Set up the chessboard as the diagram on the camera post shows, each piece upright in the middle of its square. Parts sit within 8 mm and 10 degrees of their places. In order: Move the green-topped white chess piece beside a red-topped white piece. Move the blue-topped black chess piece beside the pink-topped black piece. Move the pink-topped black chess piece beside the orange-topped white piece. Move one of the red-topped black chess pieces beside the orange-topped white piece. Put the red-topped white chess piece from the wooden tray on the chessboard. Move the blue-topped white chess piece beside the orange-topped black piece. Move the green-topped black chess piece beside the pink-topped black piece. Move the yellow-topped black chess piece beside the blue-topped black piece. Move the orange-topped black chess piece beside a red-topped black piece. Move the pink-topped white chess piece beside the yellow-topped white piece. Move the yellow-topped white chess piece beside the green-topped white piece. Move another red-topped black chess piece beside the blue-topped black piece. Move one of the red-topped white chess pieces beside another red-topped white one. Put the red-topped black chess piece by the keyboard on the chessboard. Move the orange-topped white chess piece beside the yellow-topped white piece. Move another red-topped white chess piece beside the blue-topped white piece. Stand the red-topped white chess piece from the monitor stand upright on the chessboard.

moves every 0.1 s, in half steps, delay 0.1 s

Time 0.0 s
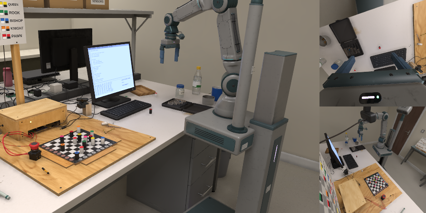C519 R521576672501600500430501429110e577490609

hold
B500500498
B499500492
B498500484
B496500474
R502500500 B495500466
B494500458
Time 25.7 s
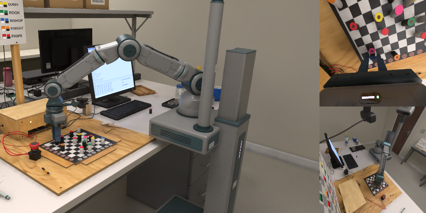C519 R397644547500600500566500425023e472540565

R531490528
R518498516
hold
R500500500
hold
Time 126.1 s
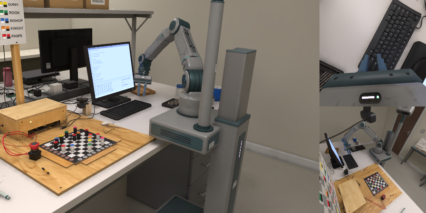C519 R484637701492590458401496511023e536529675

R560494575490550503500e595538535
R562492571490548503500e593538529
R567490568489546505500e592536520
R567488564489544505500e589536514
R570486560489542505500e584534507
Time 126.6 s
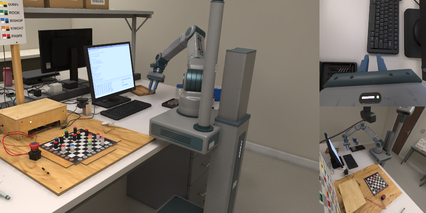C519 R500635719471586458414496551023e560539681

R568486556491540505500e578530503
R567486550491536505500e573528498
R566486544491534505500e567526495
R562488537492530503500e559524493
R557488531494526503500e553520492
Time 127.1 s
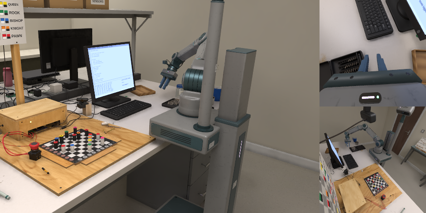C519 R517632731455581463435499576023e578546681

R547490525496522504500e545518491
R542492521496518504500e537514492
R532494516496514504500e529512491
R523494513498510502500e519506494
R513498506500506500500e515506496
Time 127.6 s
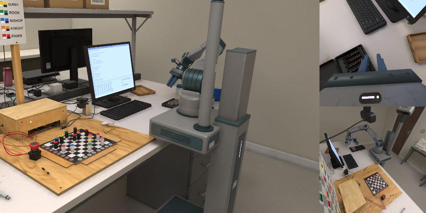C519 R527630736448579467447500585023e586549679

R506498503500504500500e506502499
hold
hold
hold
hold
B506500500
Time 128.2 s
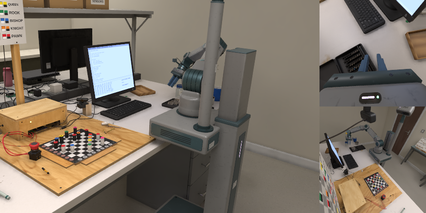C519 R527629736447579468448500586023e587550679

B518500500
B533500499
B546500498
B556500497
B562500498
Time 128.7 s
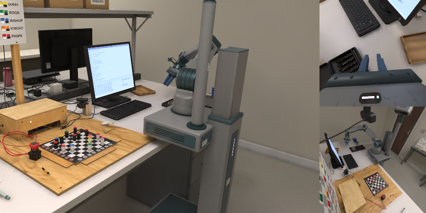C519 R515629744447579468448500585023e573550689

B564500498
B561499499
B554499499
B542500500
B528500502
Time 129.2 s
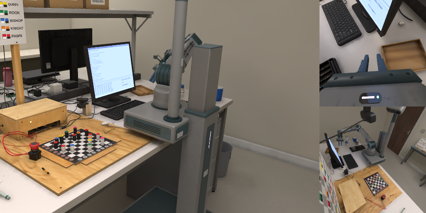C519 R491630762447579468449500586023e550550705

B513500501
hold
hold
hold
hold
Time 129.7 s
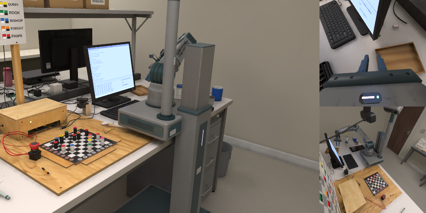C519 R487629765447579468449500586023e547550707

hold
hold
R489508507500500500525 B500500500
R476518517500502502500
R461526528
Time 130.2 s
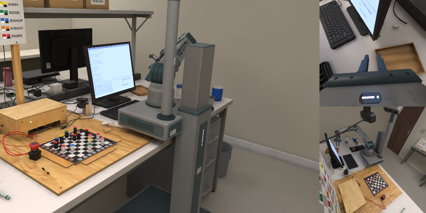C519 R486630765447579468448500586046e545551708

R450528535498502502500
R439528538498502502500
R433528539500504502500
R429526538
R426524536500504502500e435550525
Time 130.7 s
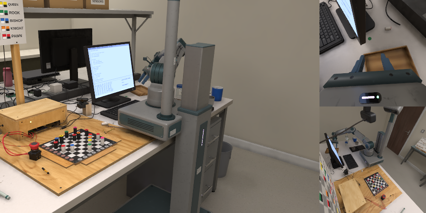C519 R470638775445578469451500587048e531563716

R424522534e433556523
R422520528500502502500
R421518521500500504500
R418518513497500506500
R417520501497500508500
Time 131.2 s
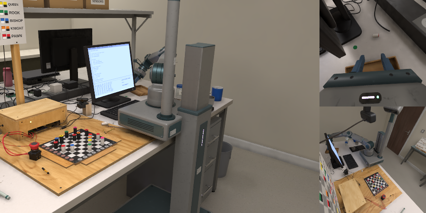C519 R450643782443575468451500587048e513576720

R419518487495498508500
R428514474495498509500
R439512465495496509500
R458510463495496509500
R469506468497496508500
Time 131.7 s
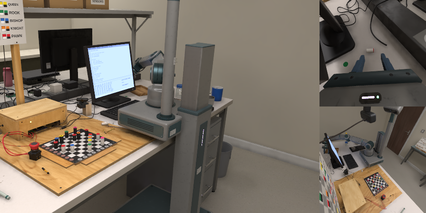C519 R434647776439570464449500586048e505581721

R484504480
hold
hold
hold
hold
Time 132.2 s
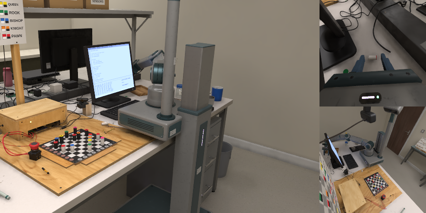C519 R431647773437568462448500586048e507580721

hold
R492514495498502500500
R485528490
R483534488498502500500
R487530490500502500500
R494522495
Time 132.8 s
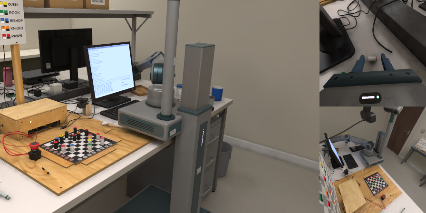C519 R428653771437568463450501586048e506583721

R498516498
R500508500
hold
hold
hold
R500500500500500500460
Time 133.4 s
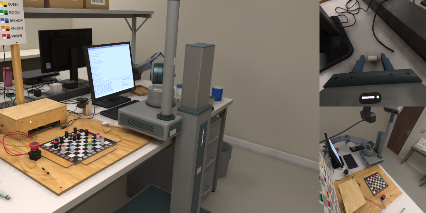C519 R428655771437568463450501586048e505584721

R500500500500500500460
R500500500500500500466
hold
R502490502
R505474507
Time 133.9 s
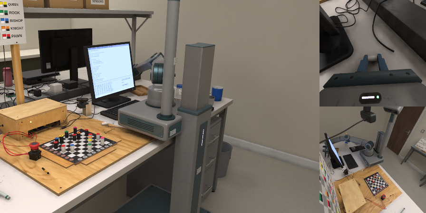C519 R428655771437568463450501586028e505584721

R516458520502500498500
R528452533505500494500
R543456545505500491500
R557464551506500487500
R571472546508498485500
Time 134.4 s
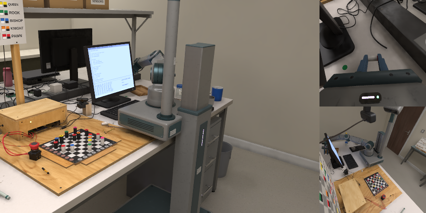C519 R439644781442574466450501587028e503581720

R583480533508496487500
R591482516508494487500
R593484498507492489500e573448498
R593482476510486487500e593428494
R593484458509480489500e592420486
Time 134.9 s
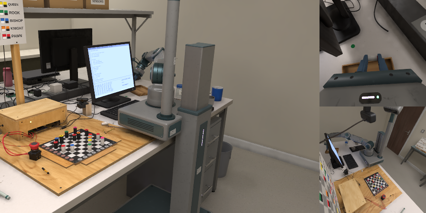C519 R459640783452581468444500583028e514572720

R591482444510472487500e581416477
R588482431512464485500
R584482417516454484500
R577482404520444482500
R562482396522436482500e540396444
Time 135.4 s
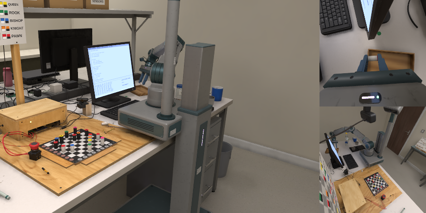C519 R483635762477591467416499555028e532548711

R546484392524432485500e531402441
R526486390525430489500e519406438
R508484390525428493500e507408436
R486486388525428495500e497418439
R465488383522428498500e486428444
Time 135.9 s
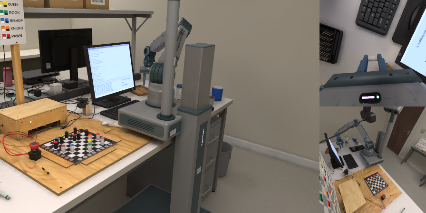C519 R487632737499598480400500502028e537524696

R447492381518430502500e475440451
R432492384514432504500e466450462
R424494387509436505500e459460471
R418496390508440505500e452470481
R418498390508442505500e447478486
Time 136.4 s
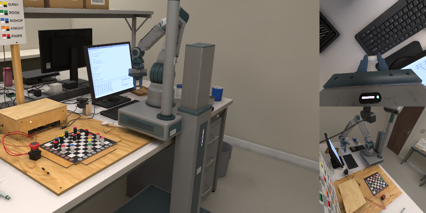C519 R470630708504600493416500446028e528511686

R415496392506444505500e444484494
R415496392504446504500e438488497
R415498392502446504500e434494501
R420498390502448504500e429498502
R424498387502448504500e425502502
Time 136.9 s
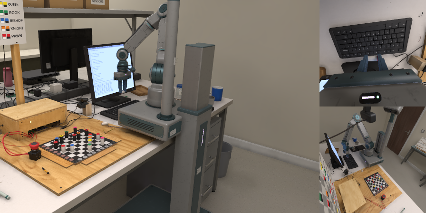C519 R450629680502600499450500413028e511509685

R428498383500448504500e419504501
R431500382500450502500e414510498
R435500380500450502500e408512494
R441500377500452502500e407514490
R448498373498452502500e403516481
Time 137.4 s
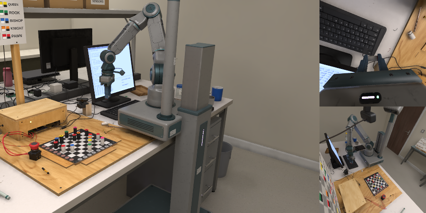C519 R433629650500600500493500400028e488511683

R454500370498454502500e402518475
R460502371500456500500e401522467
R466502367500456500500e400524457
R473502366498458500500e403524449
R477502365498460502500e406526441
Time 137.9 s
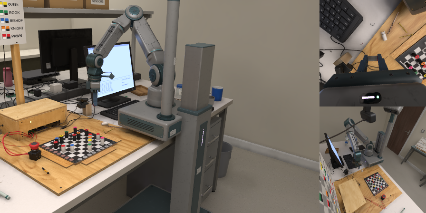C519 R422630614500600500535500406028e463516673

R481502367500462502500e411528434
R485504365500462500500e414532426
R489506364498464500500e419534418
R491508364498466500500e423536411
R493510364500468502500e430540406
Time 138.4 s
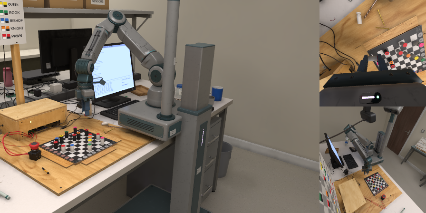C519 R419631583500600500561499420028e441524654

R497514367500470502500
R498518371498472500500
R499522379498478500500
R501526398500484500500e465542414
R503526420500490502500e474538431
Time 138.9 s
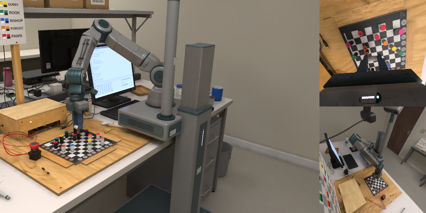C519 R419636551500600500577500436028e428535628

R502522450
R502512478
R501502494
hold
hold
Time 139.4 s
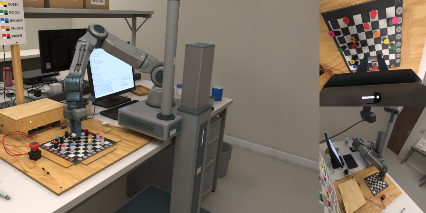C519 R419639545500600500578500437028e426539622

hold
R499512510
R498524520500500498500
R498536522
R498538518
R499536510
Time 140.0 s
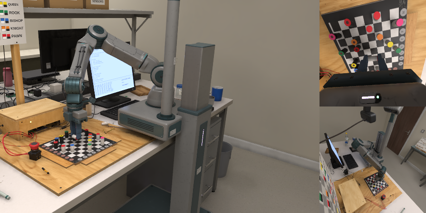C519 R419644548501600500578499437028e425541624

R500532504
R500524500
R500516500
hold
hold
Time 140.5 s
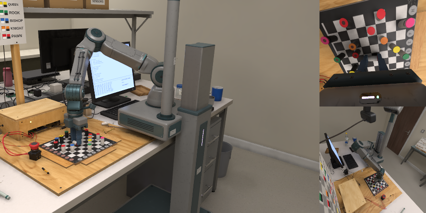C519 R418651549500600500578500437028e424544623

R500502500500500500510
R500502500500500500509
R502496500
R502474500e505492509
R500454500500502500500e510478515
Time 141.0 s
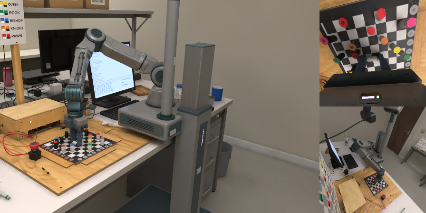C519 R419650549500600500578500437037e424543623

R500452502496512504500e516468516
R500462500491524509500e521460514
R500476500486540515500e525454507
R500482498484550518500e531446495
R500488498483560522500e539440478
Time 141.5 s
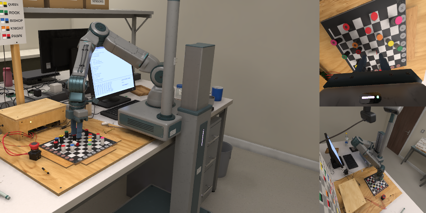C519 R418641549490599493559500420037e430533626

R500490498485564526500e543442460
R500494500489566531500e540452444
R500496500492568531500
R500498500494568532500
R500498498498568532500
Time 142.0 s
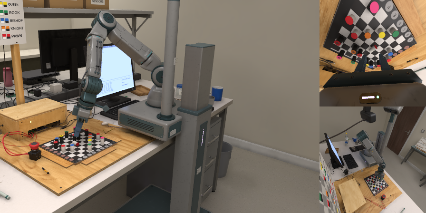C519 R418639549464593496512501401037e439522612

R500500498502568532500e508518412
R500502498506568533500
R500504500511564529500
R502502500513560526500
R502502500512548519500
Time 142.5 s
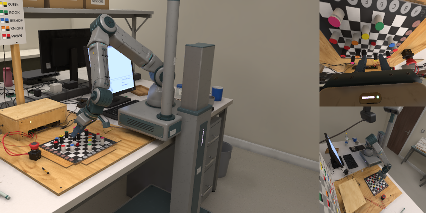C519 R418639548445578531451501413037e441529590

R502502500510536515500
R500502502505520509500
hold
hold
R500498500500500500500
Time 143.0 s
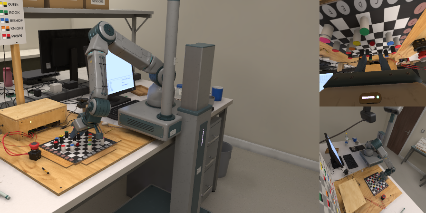C519 R418640548446572543437500422037e441533583

hold
hold
hold
R498504502500498500490
R496510500500496500500
R496524500e489520495
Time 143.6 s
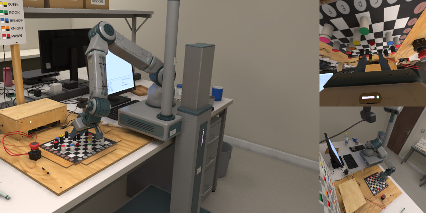C519 R417640548446572543438500422027e441534583

R498534500e485530490
R500538500
R500532500
R502524500
R500516500
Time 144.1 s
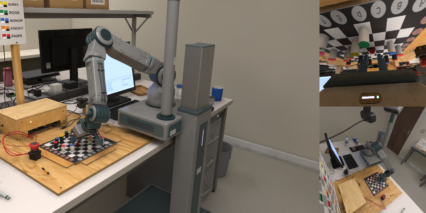C519 R417648548445572543439500421027e438540580

R500508500
hold
hold
R502500500500500500473
hold
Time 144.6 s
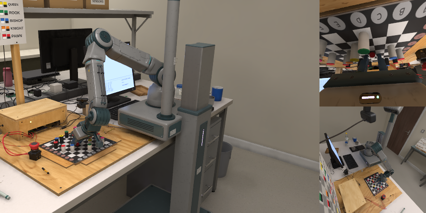C519 R417649548445572542439500421016e438540580

hold
hold
R500498502
R500486502
R500470500
R500454500
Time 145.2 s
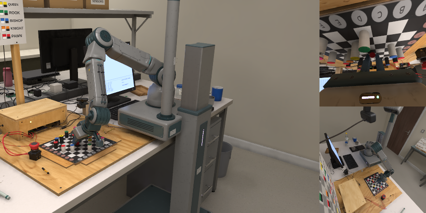C519 R417646548445572542439500421015e439538581

R500448500498500498500
R500462500491502487500
R502482500481506476500e485476563
R502496502468510462500e470484589
R504498500459512451500
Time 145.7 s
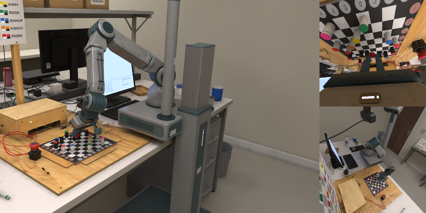C519 R418640548459584535436500423015e438531593

R504498500452512446500
R502498498450512446500e457518636
R502498500448512446500
R502498498446512446500
R504498498443514447500e460586646
